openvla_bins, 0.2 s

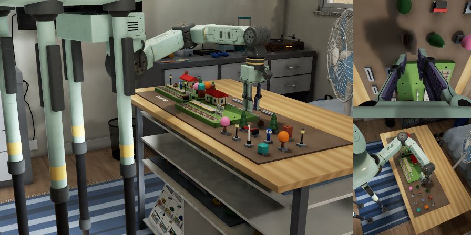R 270 -42 1508, -1 96 29, -89 12 -44, 24. Base. Camera 478, 0 -96 -29

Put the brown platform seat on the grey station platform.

145 140 121 128 128 128 51 128 128 128
